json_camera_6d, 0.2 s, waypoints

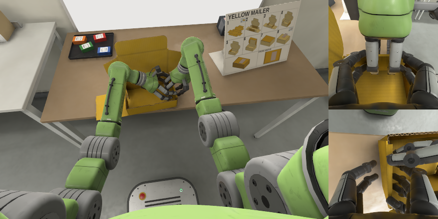R 49 -92 796, -22 52 83, -96 4 -28, 32, tips 19 -22 146, 18 27 146, -18 28 146, -18 -20 146. L 30 -104 768, 80 16 58, 19 85 -49, 70, tips 18 43 147, 18 -43 147, -18 -43 146, -18 43 147. Base. Camera 1427, 0 -50 -87
{"right": {"position": [0.049, -0.092, 0.796], "rotation": [0.178, 0.853, -0.490, -0.959, 0.038, -0.282], "gripper": 0.032, "thumb": [0.019, -0.022, 0.146], "index": [0.018, 0.027, 0.146], "middle": [-0.018, 0.028, 0.146], "ring": [-0.018, -0.020, 0.146]}, "left": {"position": [0.030, -0.104, 0.768], "rotation": [0.568, -0.500, -0.653, 0.186, 0.851, -0.491], "gripper": 0.070, "thumb": [0.018, 0.043, 0.147], "index": [0.018, -0.043, 0.147], "middle": [-0.018, -0.043, 0.146], "ring": [-0.018, 0.043, 0.147]}, "base": [0.000, 0.000, 0.000]}

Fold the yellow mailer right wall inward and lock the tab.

{"right": {"position": [0.049, -0.092, 0.797], "rotation": [0.178, 0.853, -0.491, -0.959, 0.038, -0.282], "gripper": 0.032, "thumb": [0.019, -0.023, 0.147], "index": [0.018, 0.024, 0.147], "middle": [-0.018, 0.025, 0.147], "ring": [-0.018, -0.022, 0.147]}, "left": {"position": [0.029, -0.094, 0.781], "rotation": [0.595, -0.482, -0.643, 0.181, 0.860, -0.477], "gripper": 0.067, "thumb": [0.014, 0.039, 0.147], "index": [0.018, -0.044, 0.147], "middle": [-0.018, -0.043, 0.146], "ring": [-0.018, 0.043, 0.147]}, "base": [0.000, 0.000, 0.000]}
